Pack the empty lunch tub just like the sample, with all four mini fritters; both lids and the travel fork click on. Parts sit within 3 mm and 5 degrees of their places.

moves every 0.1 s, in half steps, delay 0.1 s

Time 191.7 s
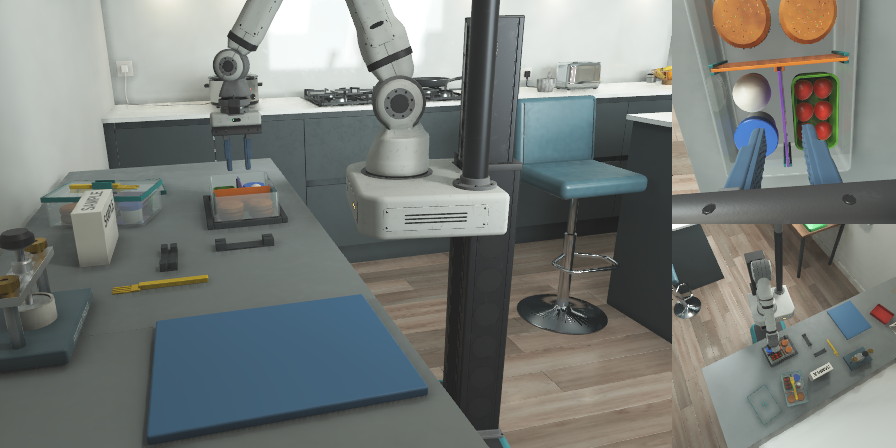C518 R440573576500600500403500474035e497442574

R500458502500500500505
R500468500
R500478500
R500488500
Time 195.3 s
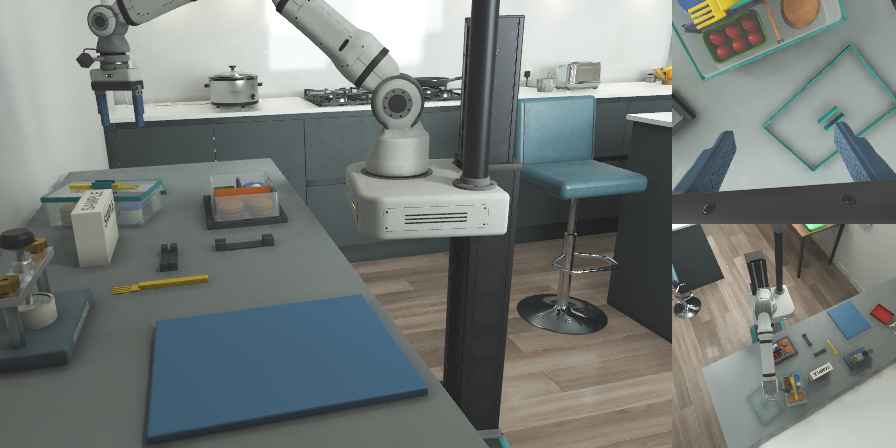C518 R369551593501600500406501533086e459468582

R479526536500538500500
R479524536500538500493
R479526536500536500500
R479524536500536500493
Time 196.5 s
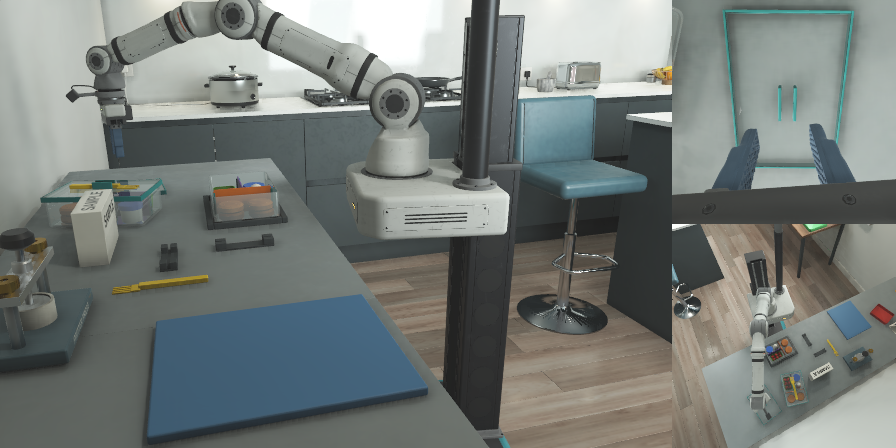C518 R356574612500600500455500590044e445490592

R495538503500512500500
R499520502500506500500
hold
hold
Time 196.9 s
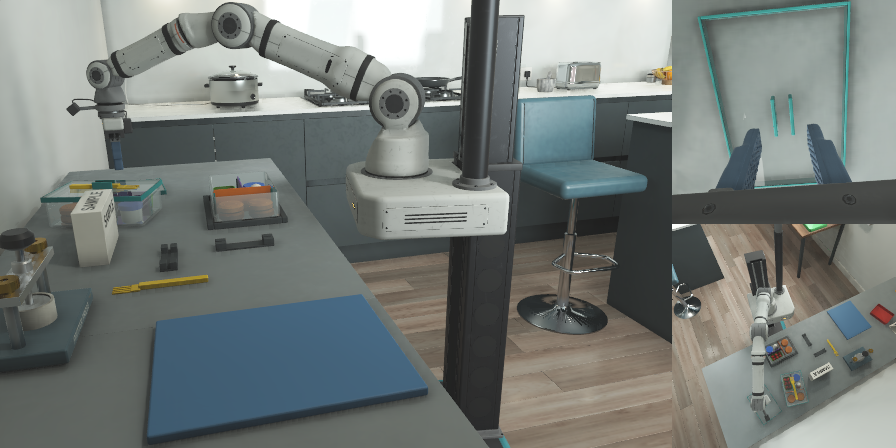C518 R355581613500600500462500593039e443495593

hold
hold
R500500500
R500502500
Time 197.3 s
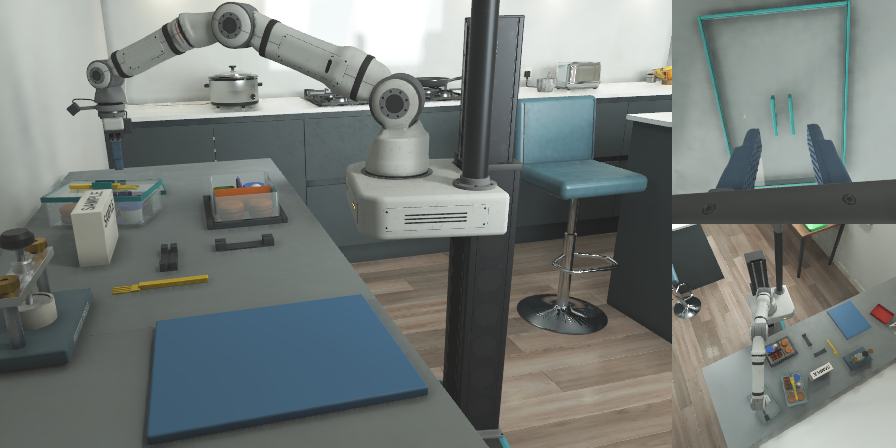C518 R355581613500600500462500593039e443495593

R500504500
R500506500
R500508500
R500510498
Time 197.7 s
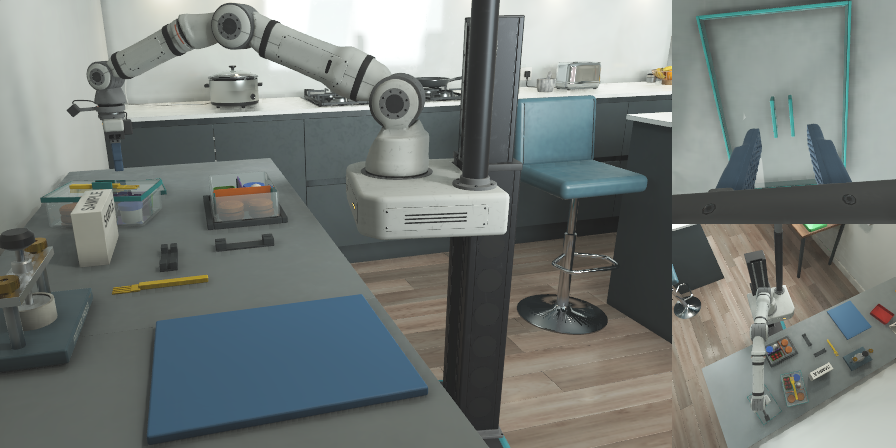C518 R355582613500600500462500593039e442496593

R500510498
R500510500
R500510500500500500497
R500510500
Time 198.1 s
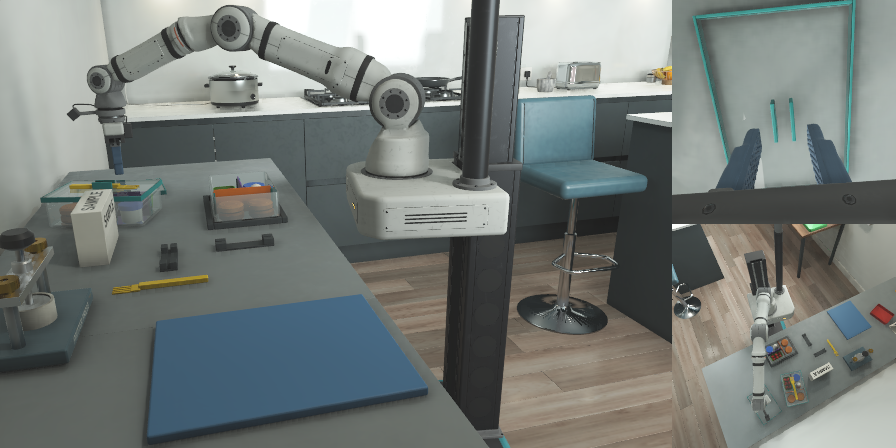C518 R355584613500600500462500593039e442497593

R500510500
R500512500
R500512500
R500512498
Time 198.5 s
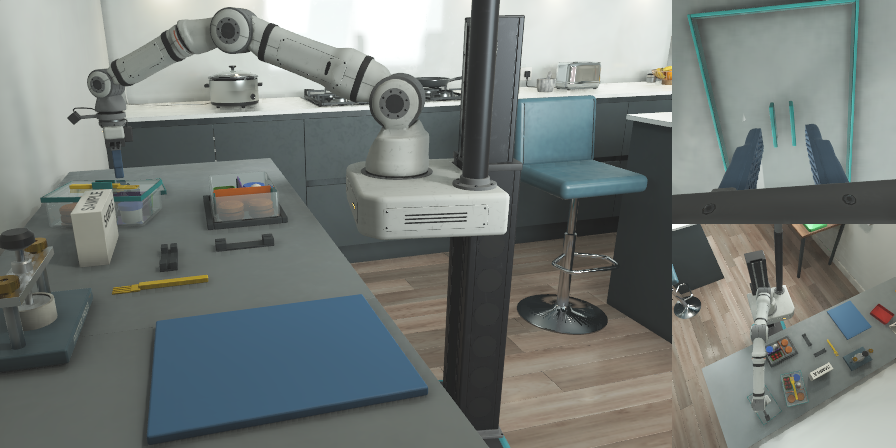C518 R355586613500600500462500593036e441498593

R500512498
R500512500
R500510500
R502510500
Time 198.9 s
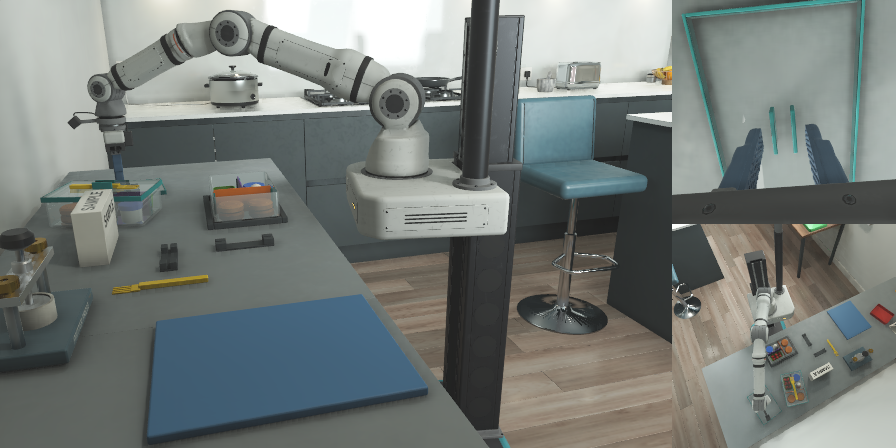C518 R355589613500600500462500593036e441499593

R502510500
R500512500
R498512500500500500497
R500512500
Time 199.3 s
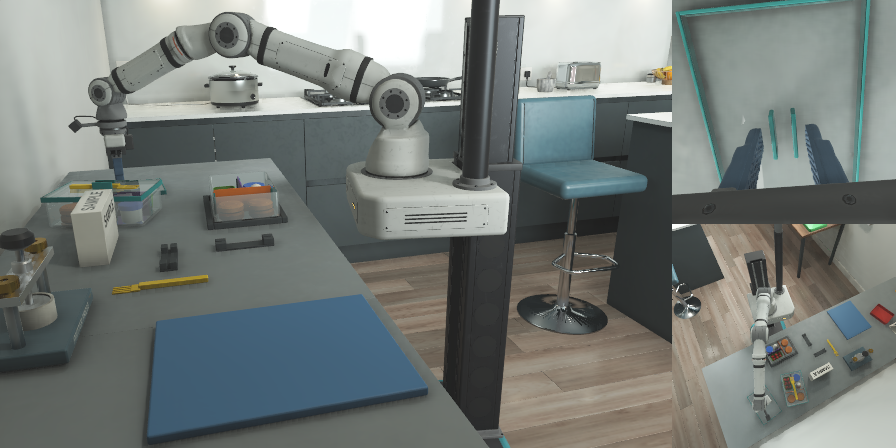C518 R355591612500600500462500593036e440500593

R500510500
R500508500
R500506498
R500504498
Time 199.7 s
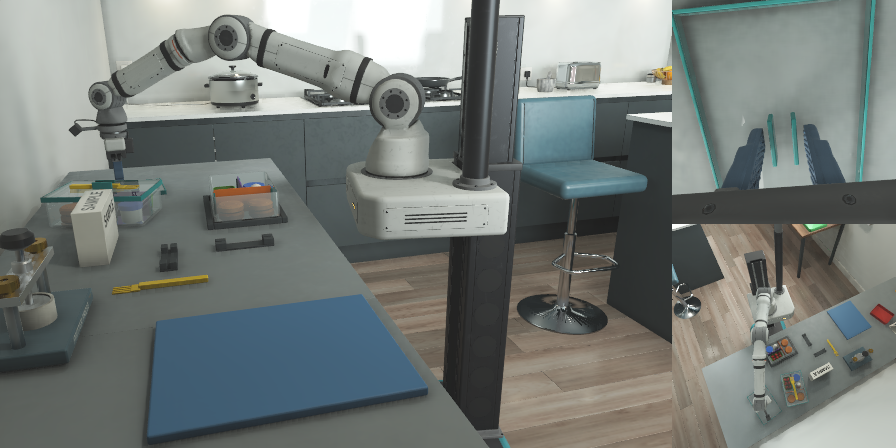C518 R355593612500600500462500593033e440502594

R500502500
hold
hold
hold
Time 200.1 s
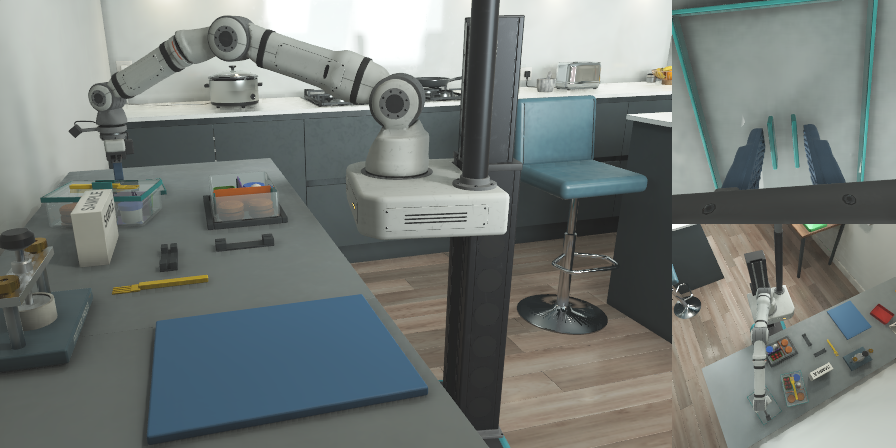C518 R355594612500600500462500593033e440502593

R500500500500500500493
hold
hold
hold
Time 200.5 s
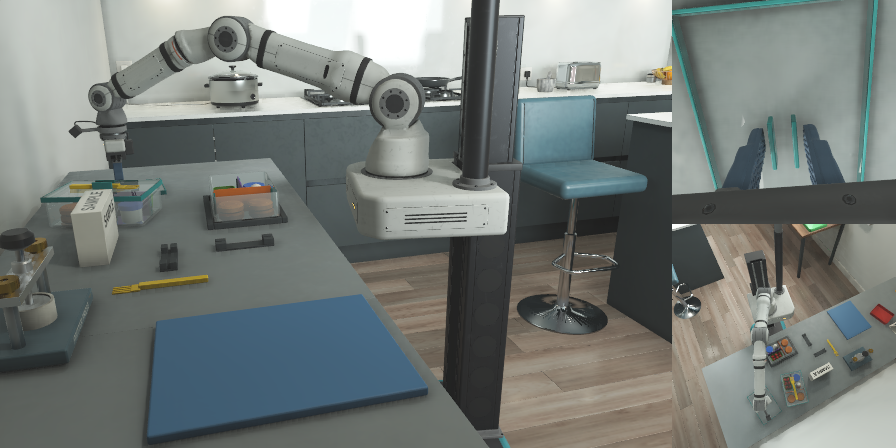C518 R355594612500600500462500593028e440502594

R500498500500500500493
hold
R500498500500500500493
hold
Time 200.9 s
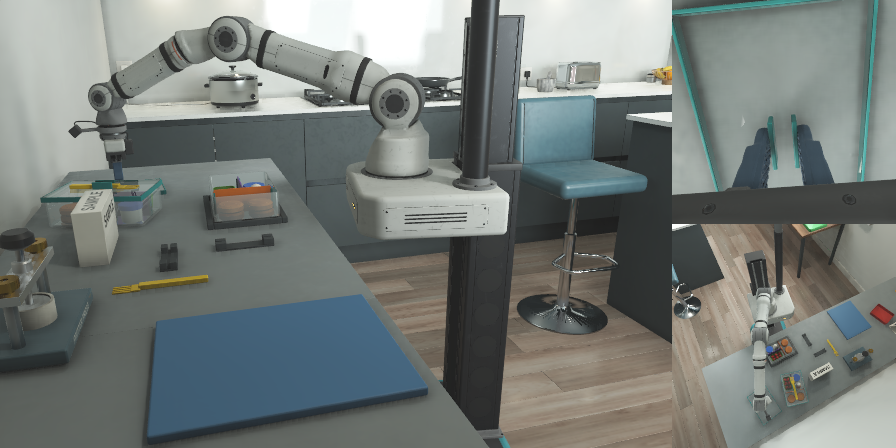C518 R355594612501600500462500593022e440502594

hold
hold
R502500500
R502498500
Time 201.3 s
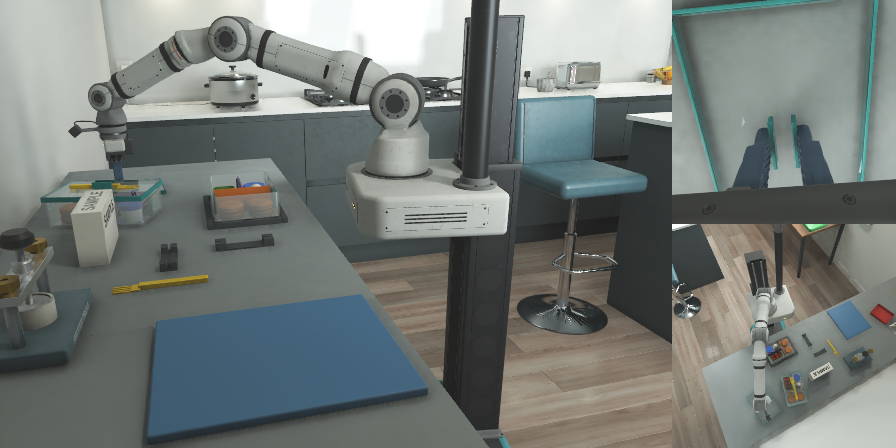C518 R355594612501600500462500593022e440502593

R502492500
R502484500
R502472501
R502464501
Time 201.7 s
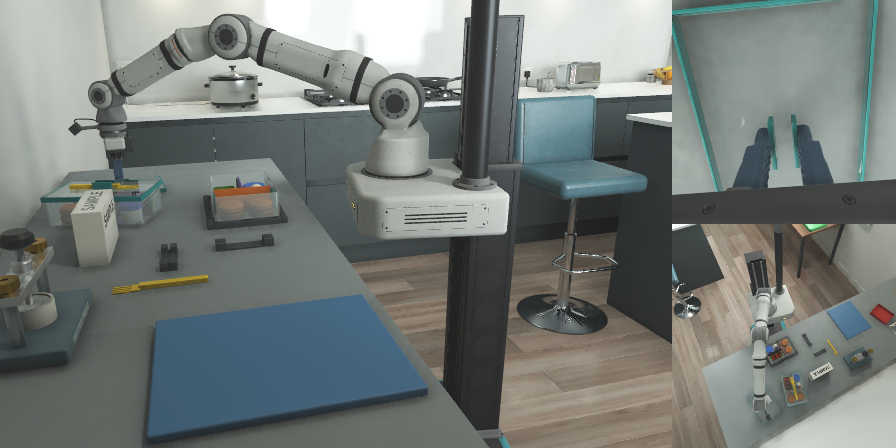C518 R355592612500600500462500593022e440501593

R504454501
R504446501
R505442503
R505444503
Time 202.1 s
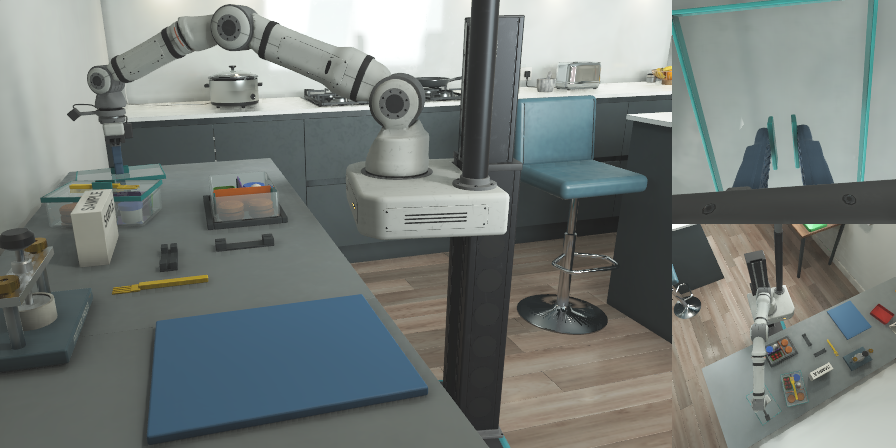C518 R356582613500600500462500593022e442496593

R504450501
R506458501
R504470501
R502480501
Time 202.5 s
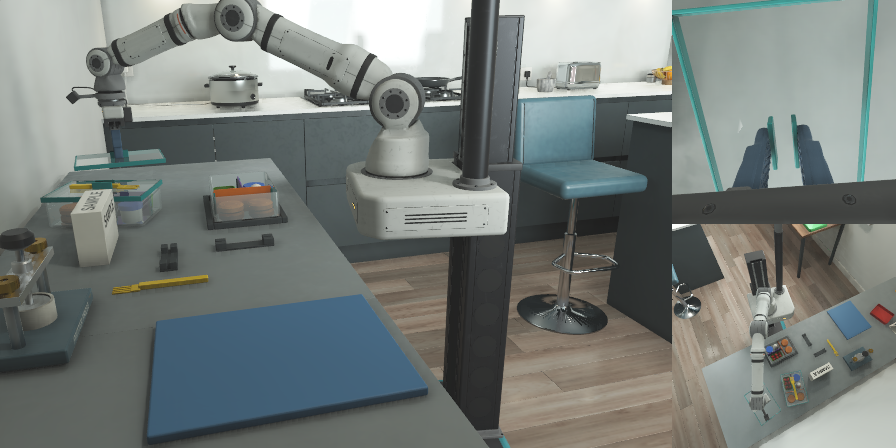C518 R357573613500600500462500593022e444491593

R500488500
hold
hold
hold
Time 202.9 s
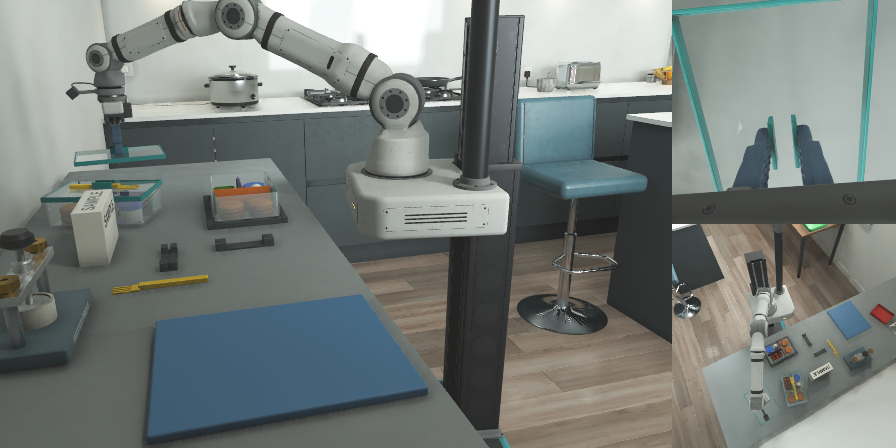C518 R357571613501600500462500593022e445490593

R509498496500496500500
R521498491500492500500
R533496484500486500500
R541496480500480500500
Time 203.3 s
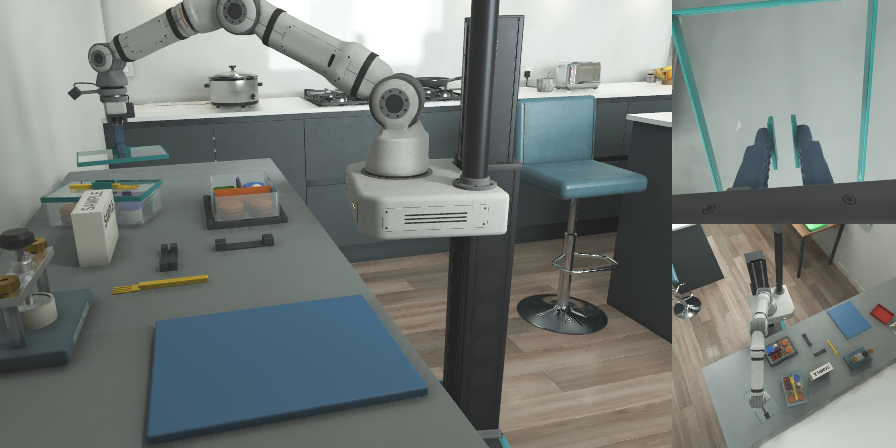C518 R359571612500600500459500591022e446488592

R552496476500474500500
R561496471500470500500
R567496468500468500500
R566494466500468500500
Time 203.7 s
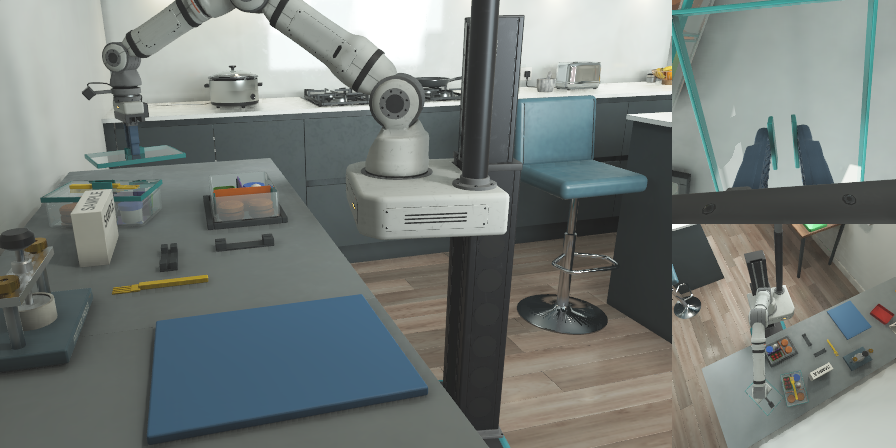C518 R370570607500600500442500581022e453476590

R565496469501468498500
R565496469501468498500
R565496469500468498500
R567494468500468500500
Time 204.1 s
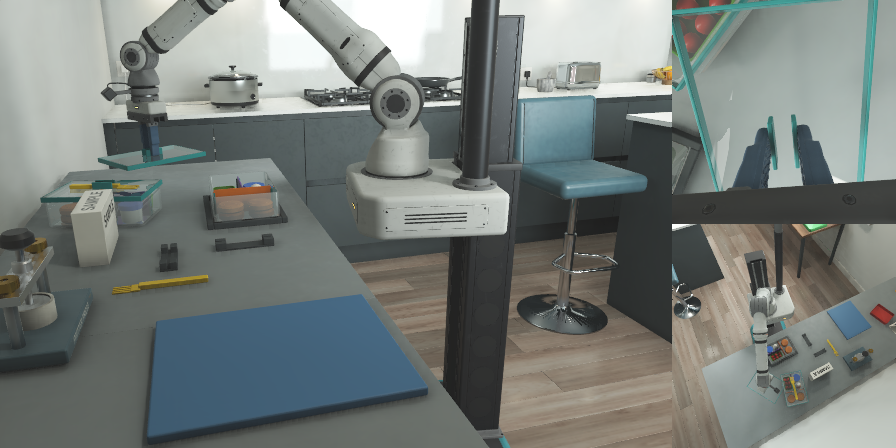C518 R384570600500600501425500566022e462466586

R567494468500468500500
R565494469500468498500
R565496469500468498500
R566500464500468500500
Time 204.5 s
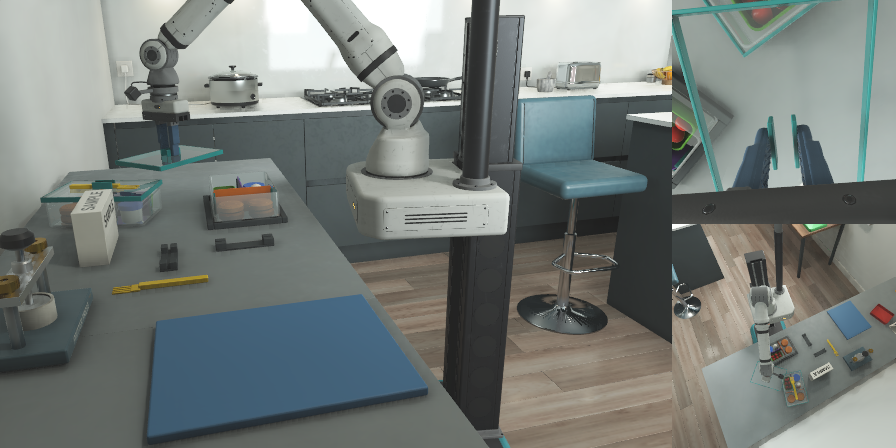C518 R397569593500600501411500546022e471457582

R571502461500468500500
R573502459500468498500
R571504459500468498500
R568504458500468498500
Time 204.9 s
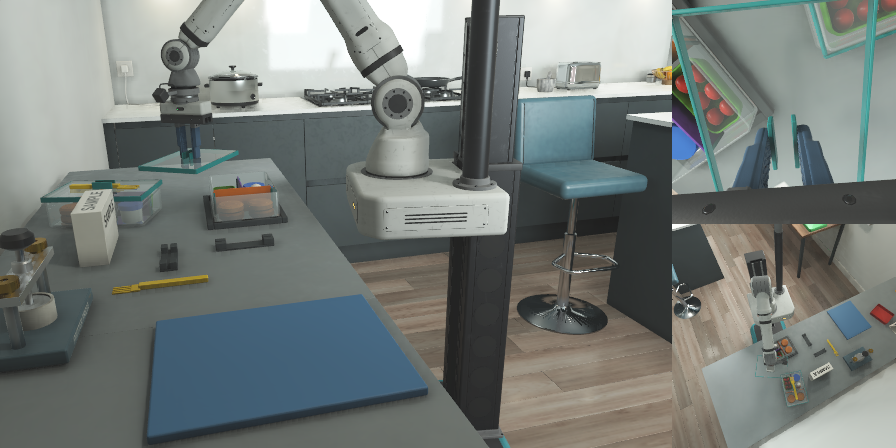C518 R412569585500600501403500525022e480450578

R569504459500468500500
R569502459500468500500
R569502459500468500500
R570504457500468498500
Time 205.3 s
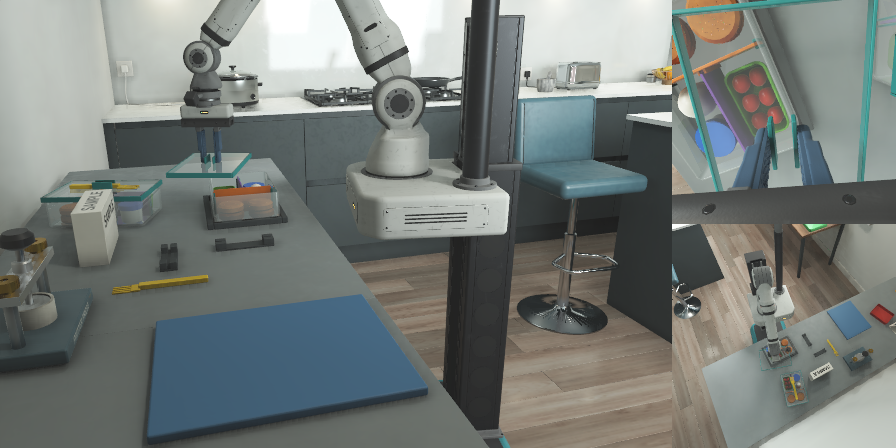C518 R426570577500600501400500502022e490445575

R570504457500468498500
R569504459498470499500
R552512469498476500500
R532522480500484500500
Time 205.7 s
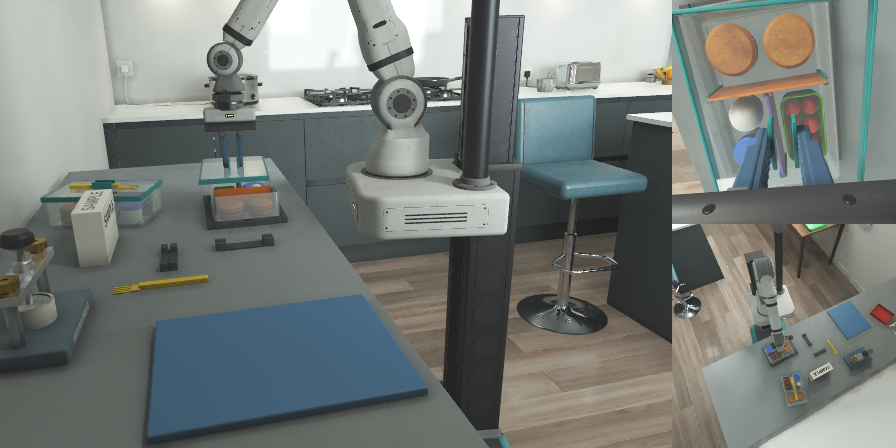C518 R440571568500600501402500479022e499442571

R514526491
R505524495
R502514500
hold
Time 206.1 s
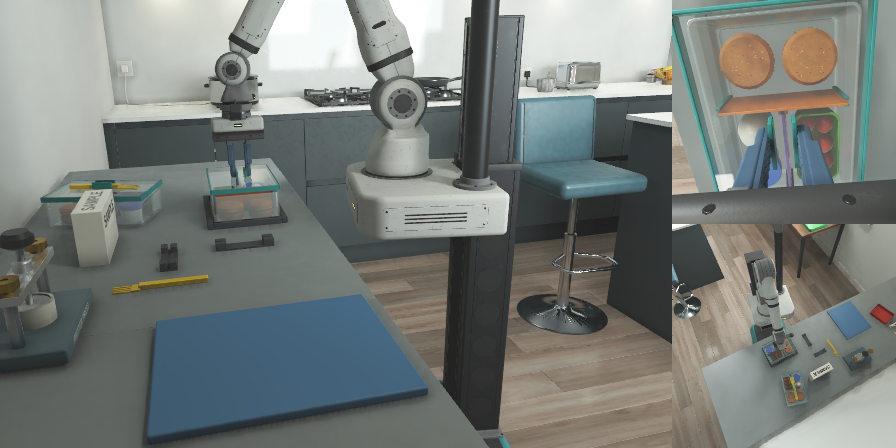C518 R443577566500600501403500475022e497442570

R500500500
hold
hold
hold
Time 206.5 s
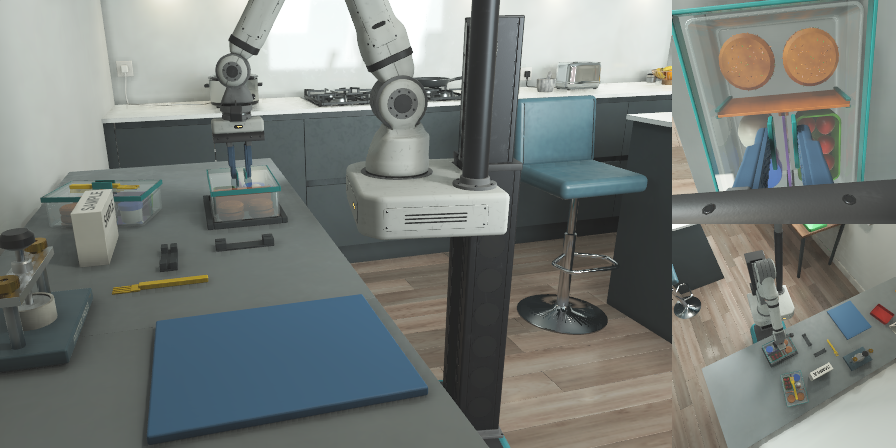C518 R443577566500600501403500475022e497442570

hold
hold
R500500500
R500502500498498500500
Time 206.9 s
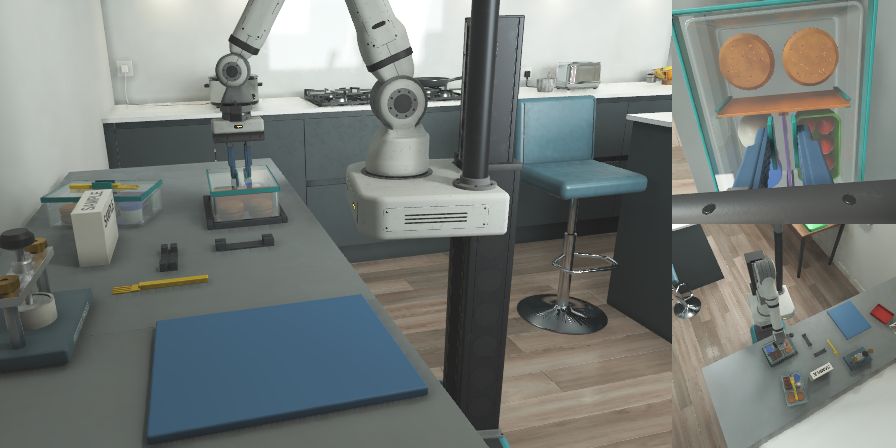C518 R443577566500600501403500475022e497442570

hold
hold
R502502500
hold
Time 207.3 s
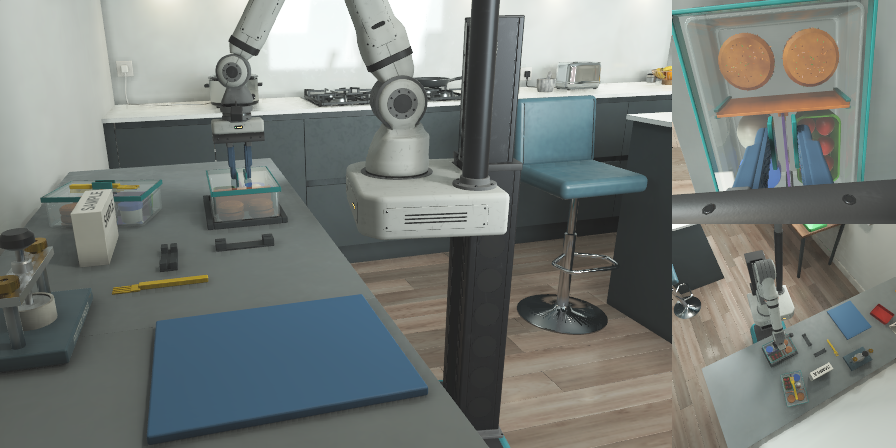C518 R443577566500600500403500474022e496442570

R500504500
hold
R500502500
R500502500
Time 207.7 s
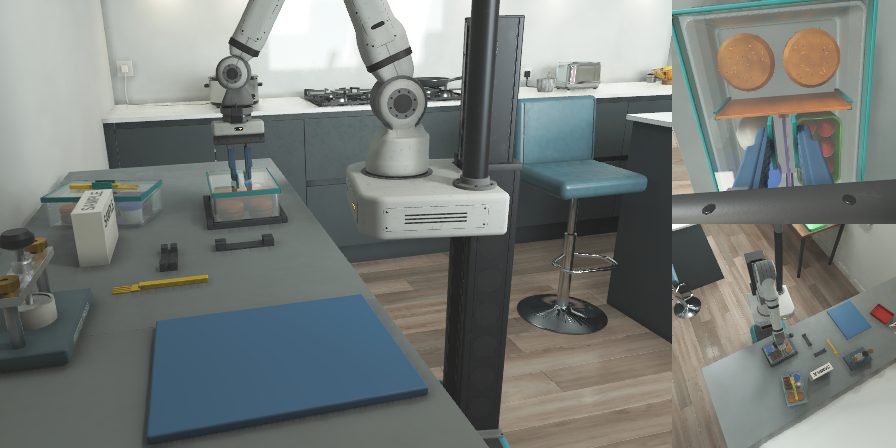C518 R443578566500600500403500474022e496443570

hold
R500502500
R500504500
hold
